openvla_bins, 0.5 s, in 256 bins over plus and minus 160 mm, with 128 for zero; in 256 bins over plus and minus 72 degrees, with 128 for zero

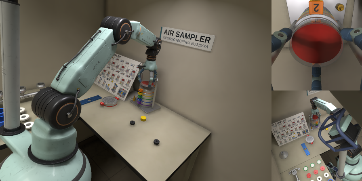R 79 -55 1069, -10 90 43, -17 -44 88, 84, tips 0 -51 147, 43 24 146, -44 24 147. Base. Camera 586, 10 -89 -43

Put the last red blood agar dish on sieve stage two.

130 130 132 128 128 128 124 128 128 128 128 128 128 128 128 128 128 128 128
